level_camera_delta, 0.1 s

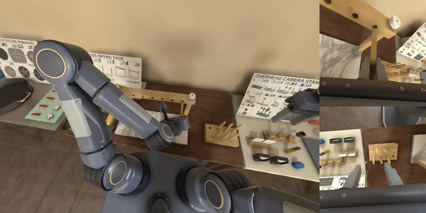R 435 362 186, 0 100 0, -99 0 15, 52. L 106 491 265, 48 61 63, 84 -52 -14, 11. Base. Camera 732, 0 83 56, 100 0 0

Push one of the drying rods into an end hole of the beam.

L501500510500499500489 B500500500
